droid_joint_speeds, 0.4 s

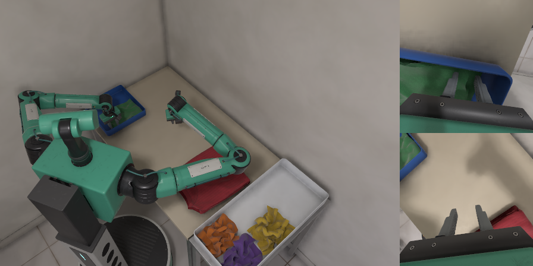R joints 81 51 -71 122 -101 88 39, 539 -180 241, 30 17 -94, 51 -86 0, 39. L joints 76 50 -96 108 -105 75 120, 541 243 20, 3 -2 -100, -87 50 -3, 34. Torso joints 645. Base. Camera -445 -671 1543, 58 22 -79, 35 -94 0

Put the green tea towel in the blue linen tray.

[0.00, 0.00, 0.00, 0.00, 0.00, 0.00, 0.00, 0.64, 0.00, -0.01, 0.00, -0.01, 0.00, 0.00, 0.00, 0.75, 0.000, 0.000, 0.000, 0.000]
